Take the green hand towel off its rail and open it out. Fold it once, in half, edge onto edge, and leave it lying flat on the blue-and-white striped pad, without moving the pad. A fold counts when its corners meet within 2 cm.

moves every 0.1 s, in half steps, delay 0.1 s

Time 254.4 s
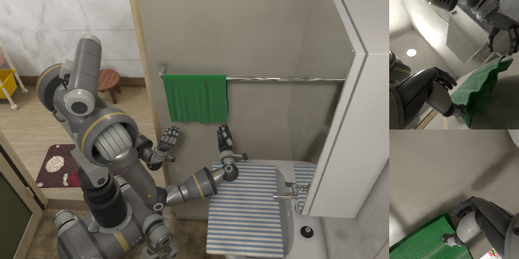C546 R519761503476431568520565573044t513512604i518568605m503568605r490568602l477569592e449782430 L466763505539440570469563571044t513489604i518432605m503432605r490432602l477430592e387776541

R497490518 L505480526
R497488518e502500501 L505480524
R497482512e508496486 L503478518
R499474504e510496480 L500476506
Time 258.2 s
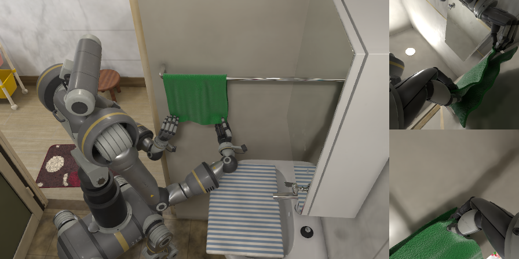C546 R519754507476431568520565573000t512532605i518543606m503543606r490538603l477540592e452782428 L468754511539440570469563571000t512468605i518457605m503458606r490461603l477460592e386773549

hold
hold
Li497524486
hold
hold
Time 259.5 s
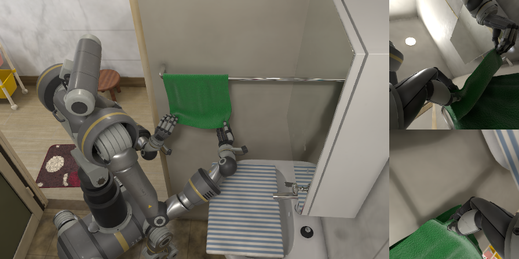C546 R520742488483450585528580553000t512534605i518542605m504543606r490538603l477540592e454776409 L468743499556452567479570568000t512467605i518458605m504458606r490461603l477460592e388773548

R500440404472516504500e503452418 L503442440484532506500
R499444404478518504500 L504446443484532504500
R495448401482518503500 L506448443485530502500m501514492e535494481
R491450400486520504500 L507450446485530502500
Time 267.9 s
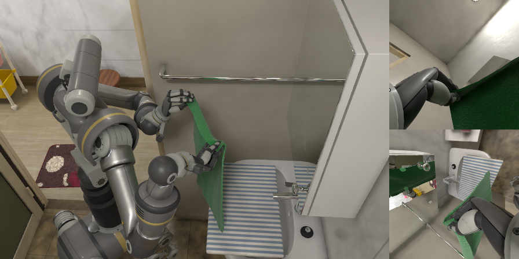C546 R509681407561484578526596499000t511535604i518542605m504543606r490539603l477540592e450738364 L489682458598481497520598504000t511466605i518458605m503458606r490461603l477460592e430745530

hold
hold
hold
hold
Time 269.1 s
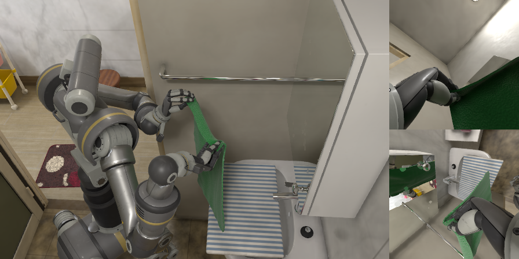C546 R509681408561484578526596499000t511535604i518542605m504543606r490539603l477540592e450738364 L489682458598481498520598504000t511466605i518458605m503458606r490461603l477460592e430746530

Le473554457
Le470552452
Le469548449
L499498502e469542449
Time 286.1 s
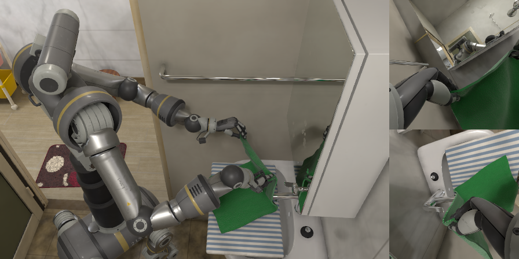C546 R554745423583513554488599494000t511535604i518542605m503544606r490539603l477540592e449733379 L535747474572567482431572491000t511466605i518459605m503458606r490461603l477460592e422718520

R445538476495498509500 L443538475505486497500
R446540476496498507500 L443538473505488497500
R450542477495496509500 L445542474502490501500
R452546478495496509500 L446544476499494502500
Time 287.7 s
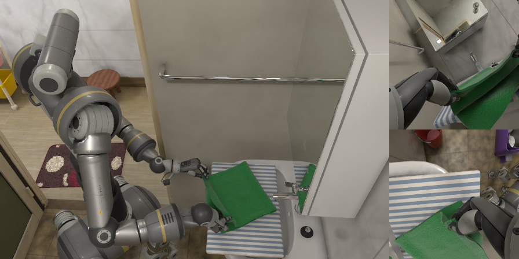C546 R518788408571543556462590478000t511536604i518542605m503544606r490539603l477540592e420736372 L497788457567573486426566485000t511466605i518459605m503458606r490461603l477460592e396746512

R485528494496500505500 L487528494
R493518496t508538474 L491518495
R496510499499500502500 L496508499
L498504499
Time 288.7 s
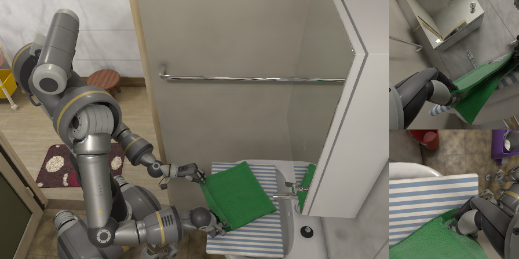C546 R515794407569547555459588476000t511536604i518542605m503544606r490539603l477540592e420736372 L494794456567572484426565486000t511466605i518459605m503458606r490461603l477460592e393748509

R504494501t502486500i499514500m500512499r500515500l500514500 L504496501t502512500i499485500m500488500r499484500l499486500
R504494501t502484501i499514500m501512500r501509499 L504496501t502514501i499484500m500487500r500488500
R502496501m501512500r501507500l501506499 L502496501t501512501i499489500r501494500l501493499
R497498497t500496501i500503500m501510501l500504500 L494494498t500504500i500497500m500497499l501495500
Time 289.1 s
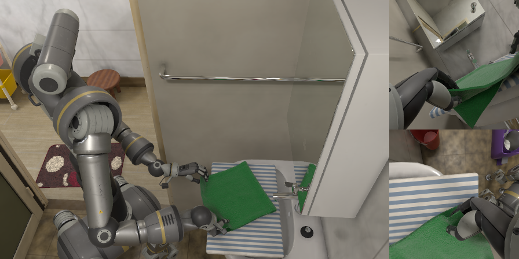C546 R516793407569546555460588476015t513526604i518555605m503551604r489553602l476555592e420736372 L495793457567573484426565485016t512474604i517446605m503446606r489445602l476446592e394747509

R490498493i500499500m500510501r500503500l500503500 L484492499l501497500
R481498486t500501500m500509502 L473488500i501502500m500501500
R474496482e473496494 L465484500
R465488477m500507502 L461476499i500501500
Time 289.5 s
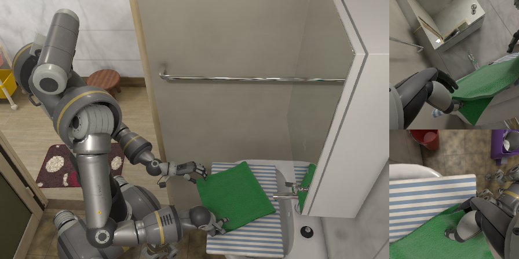C546 R514791406569546555460588477023t513521605i517557605m504557604r490557602l477559592e418735371 L492791457567573484426565485023t513479604i518443605m503443605r490443602l477441592e391749511

R457482475 L458468500
R456474479m500502501 L457462511
R462468489m500495500 L455460527
R478460512500498500500m500494500 L456466546
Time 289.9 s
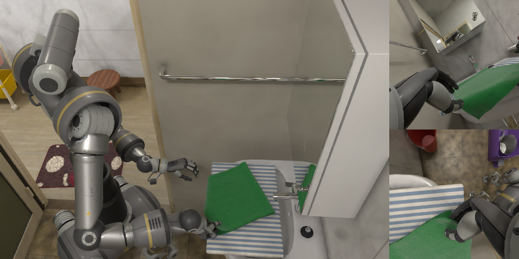C546 R506788401569547555459588476026t513522604i517556605m504563606r490557602l477559592e410732368 L483785457567573484426565486022t513478604i518444605m503443605r490443602l477441592e383751517

R498456537498494499500 L459474555e462494566
R521468564491480495500 L469480549
R539486588485464494500 L478488533
R549496597481456494500 L489494518
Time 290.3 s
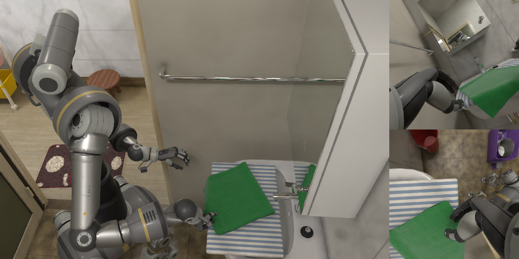C546 R505780409566547559462588471023t513522604i517556605m504557606r490557602l477559592e411730366 L474778468567573484426565486022t513478604i518444605m503443605r490443602l477441592e375751530

R553502597478454496500
R557504598478456498500e620504530
R559504598476460497500e620504545
R559504598474460497500e617502557
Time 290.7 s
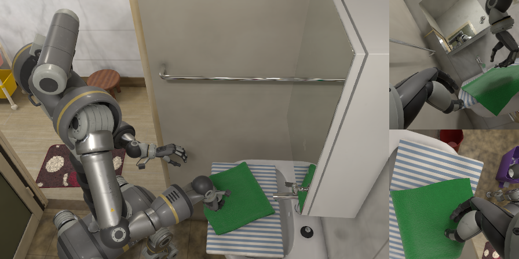C546 R515780430546555569479583448023t513522604i517556605m504557606r490557602l477559592e434731370 L473778470567573484426565486022t513478604i518444605m503443605r490443602l477441592e374750532

R556504593473458494500e607500568
R551506583472454490500e587498567
R542508570473450486500e568498561
R532508555477448485500
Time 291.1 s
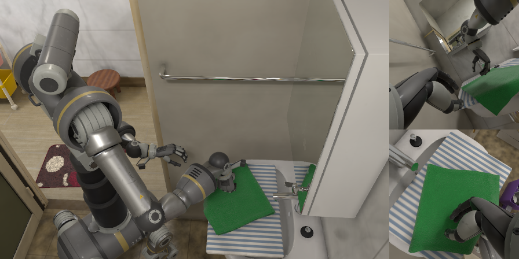C546 R527782450527568568502570429023t513522604i517556605m504557606r490557602l477559592e457731383 L473777470567573484426565485022t513478604i518444605m503443605r490443602l477441592e374750532

R525508545480446484500
R521506537480446484500
R515504534482446482500
R513504527482446482500
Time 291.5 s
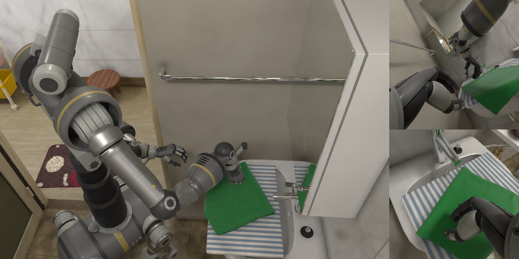C546 R533784460509577563539555426023t513522604i517556605m504557606r490557602l477559592e466729391 L473777470567573484426565486022t513478604i518444605m503443605r490443602l477441592e374751532

R510504522482446484500
R508502521482446484500
R507502519482446482500e510492507
R506502516480446482500e509492505
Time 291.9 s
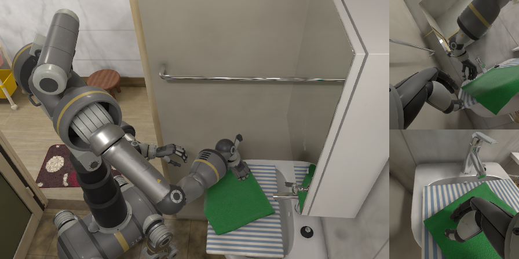C546 R535785465495585552572539443023t513522604i517556605m504557606r490557602l477559592e471727394 L473778470567573484426565486022t513478604i518444605m503443605r490443602l477441592e374751532

R504502514480446482500e512490503
R505502512480446484500
R505500512480448484500
R504500509478448483500
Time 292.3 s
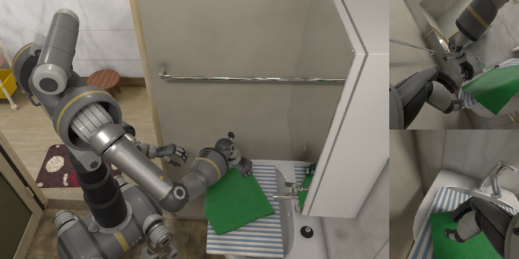C546 R535785467489592537592524468023t513522604i517556605m504557606r490557602l477559592e473724394 L473778470567573484426565486022t513478604i518444605m503443605r490443602l477441592e374750532

R504500507478446481500
R504502507478446481500
R502506507478448481500
R502514507480452484500
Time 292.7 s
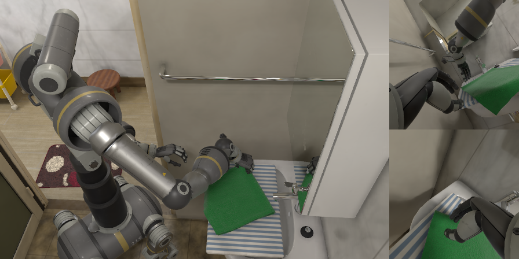C546 R537786469492599515599507510023t513522604i517556605m504557606r490557602l477559592e476721394 L473777470567573484426565486022t513478604i518444605m503443605r490443602l477441592e374750532

R501524504481460486500
R501532502488474490500
R499536502495488496500
R498528499
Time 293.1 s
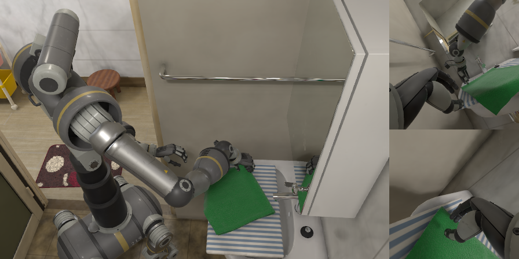C546 R537790469500600500593500538023t513522604i517556605m504557606r490557602l477559592e477721396 L473778470567573484426565486022t513478604i518444605m503443605r490443602l477441592e374750532

R500518500
R500510500
hold
hold
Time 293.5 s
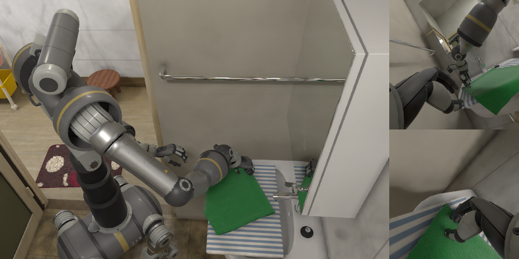C546 R537795469500600499592500539023t513522604i517556605m504557606r490557602l477559592e476722398 L473777470567573484426565486022t513478604i518444605m503443605r490443602l477441592e374750532

R500502500m499499499
R500504500
Ri501501500
R498504499
R502504499
R511504499500504500500i500501500
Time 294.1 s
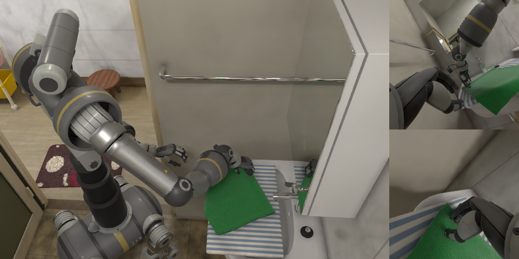C546 R537795469500600500592500539022t513522604i518556605m503557605r490557602l477559592e476723398 L473777470567573484426565486022t513478604i518444605m503443605r490443602l477441592e374750532

R521504498500510500500
R535504495500516500500m501501501
R543504494500520500500t499502500
R548504493501524498500i500503501
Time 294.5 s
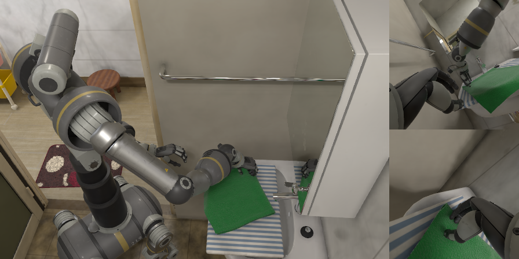C546 R542795469500600500595500531022t513520605i518555605m503555604r490557602l477559592e477723400 L473777470567572484426565486022t513478604i518444605m503443605r490443602l477441592e374750532

R548504491501524498500m500503501
R548504491500524500500t499503500
R548506493500522500500t500504500
R546504492500522500500i500503501m499503502
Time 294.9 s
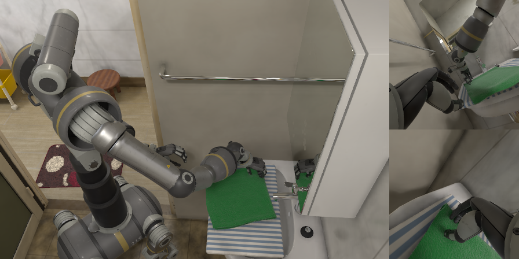C546 R552795468500600500599500514023t512520605i518556605m504555605r490557602l477559592e479725407 L473777470567572484426565486022t513478604i518444605m503443605r490443602l477441592e374750532

R539504495500518500500t500504499m499504502
R531506494500514500500t500504499i500504501
R520506497499510498500m500504501
hold
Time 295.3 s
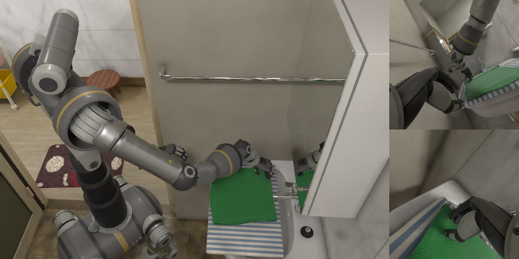C546 R558795467500600501600500503022t512522605i518556606m503556605r490557602l477559592e480725414 L473777470567572484426565486022t513478604i518444605m503443605r490443602l477441592e374750532

Ri500503500
R503506497500500500500m500504501
Rt501503499
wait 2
R502504499
R505504497
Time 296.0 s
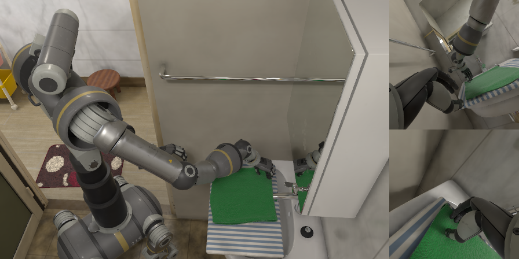C546 R559795467501600500600499502022t512523604i518557605m503557605r490557602l477559592e480725415 L473777470567572484426565486022t513478604i518444605m503443605r490443602l477441592e374750532

R509504498500504500500
R513504499t501501499
R513504498500504500500t501501500
R511500497500504500500
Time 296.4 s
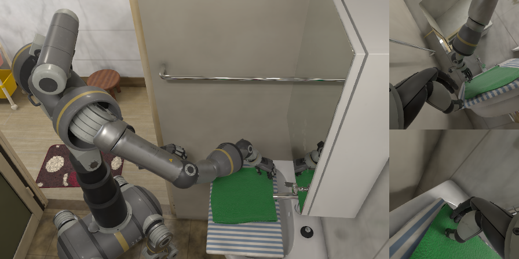C546 R560795466501600500600499500022t513523604i518557605m503557605r490557602l477559592e481725416 L473777470567572484426565486022t513478604i518444605m503443605r490443602l477441592e374750532

R507492498
R504480499
R502462501t500501500
R502462501t499499500i500499500m500499500
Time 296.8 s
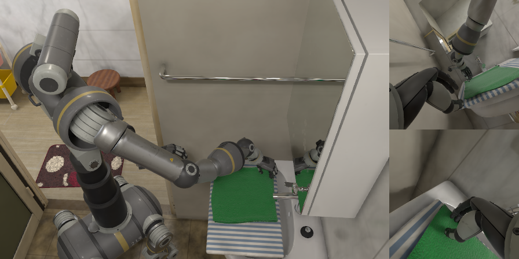C546 R561792466501600500600499499023t513524604i518559606m503560606r490557602l477559592e481724416 L473778470567573484426565486022t513478604i518444605m503443605r490443602l477441592e374750532

R500480500i500498500m500497499
hold
hold
R496486501t500497501i500501500m500501500r500502500l500502500 Lt500502500i500498500m500498500r500497500l500498500
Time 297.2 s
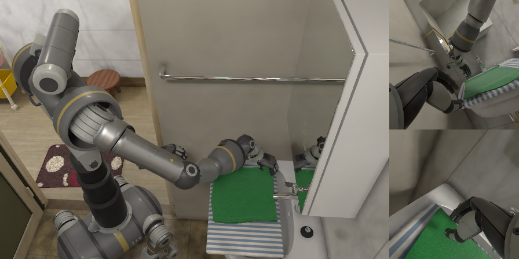C546 R562789466501600500600499499022t513523604i518557606m503557605r490557602l477559592e482723413 L473778470567573484426565486022t513478604i518444605m503443605r490443602l477441592e374750532

R487470502t500494500i500505500m500505500r500506500l500506500 Lt500505500i500494500m500494500r500494500l500494500
R473454500t500491500i500508500m500509500r500509500l500509500 Lt500509500i500491500m500491500r500491500l500491500
R460444501t500489500i500511500m500511500r500511500l500510500 Lt500511500i500489500m500489500r500490500l500492500
R446442501t500488500i500511500m500511500r500511500l500511500 Lt500511500i500489500m500489500r500489500l500489500
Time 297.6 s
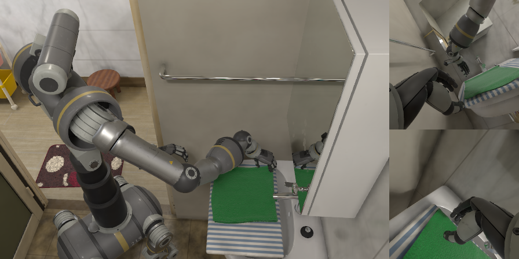C546 R557781466501600500600499499035t512516604i518563606m503563605r490564602l476566592e482721409 L473778470567573484426565486035t512484604i518437605m503436605r489436603l477434592e374750532

R434446500499500502500t500488500i500511500m500511500r500511500l501509499e491486452 Lt500512500i500489500m500489500r500489500l500489499
R427450500t500488500i500511500m500511500r500511500l501508498 Lt500512500i500489500m500489500r500489500l500490497
R427454500t500488500i500511500m500511500r500511500l500509496 Lt500512500i500489500m500489500r500489499l500491496
R427456500t500489500i500509500m500511500r500509500l500508496 Lt500511500i500489500m500489500r500489499l499491496
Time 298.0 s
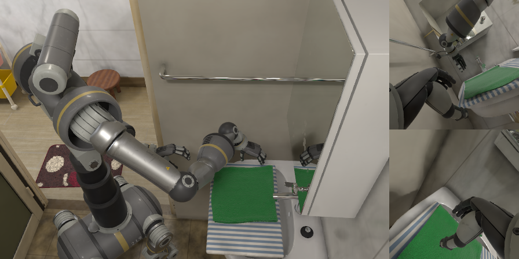C546 R543769467501600500600499499064t512501605i518577606m503577605r490578602l477578591e481717398 L473777470567573484426565486064t512499605i518423605m503423605r489422603l477422590e374750532

R432460499t500490499i500510499m500511500r500510500l499509496 Lt500510499m500489500r500492500l500493497
R448468500 Li500494499m500493500r500494500l500495498
R466478501 Lr500496500
R483492501
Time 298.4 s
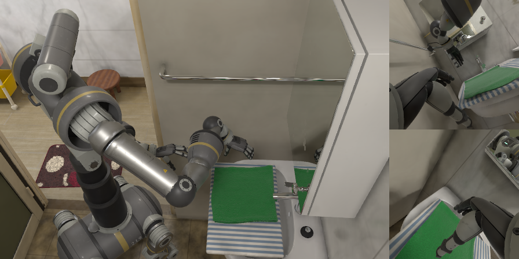C546 R530762467501600500600499498081t512490603i518587605m503589606r489589602l476586587e479713392 L473777470567573484426565486081t512510603i518412605m503411605r489412602l477414587e374750532

Rl500502499
R500500500
hold
hold
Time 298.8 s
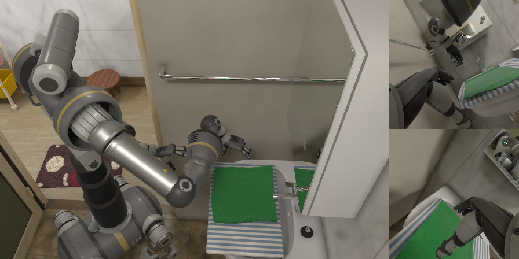C546 R529761467500600500600500498081t512490603i518587605m503590606r489590602l476588586e479713391 L473778470567573484426565486081t512511603i518411604m503411605r489410602l477414587e374750532

hold
hold
hold
hold
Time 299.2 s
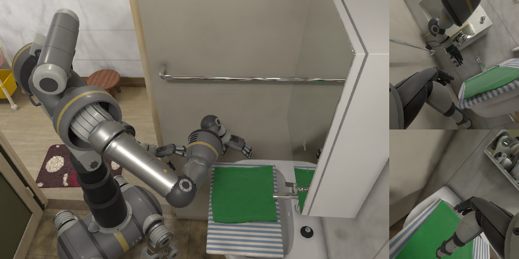C546 R529761467500600500600500499081t512490603i518587605m503590606r489590602l476588586e479713391 L473778470567573484426565486081t512511603i518411604m503411605r489410602l477414587e374750532

hold
hold
hold
hold
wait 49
done
